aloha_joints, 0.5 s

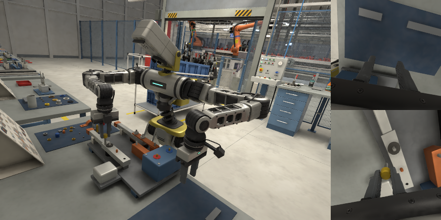R joints 88 17 -88 91 -92 92 0, 434 -16 166, -1 0 -100, -97 26 1, 20. L joints 116 79 -119 105 -86 85 -71, 389 413 167, 0 0 -100, 100 -9 0, 45. Torso joints 426. Base. Camera 865 646 588, -75 -57 -34, -63 77 10
[2.022, 1.385, -2.080, 1.826, -1.507, 1.491, -1.246, 0.41, 1.533, 0.289, -1.529, 1.596, -1.600, 1.608, 0.000, 0.18, 0.426, 0.000, 0.000, 0.000]

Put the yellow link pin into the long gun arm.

[2.022, 1.385, -2.080, 1.826, -1.507, 1.490, -1.246, 0.41, 1.504, -0.045, -1.557, 1.369, -1.635, 1.573, 0.107, 0.00, 0.426, 0.000, 0.000, 0.000]
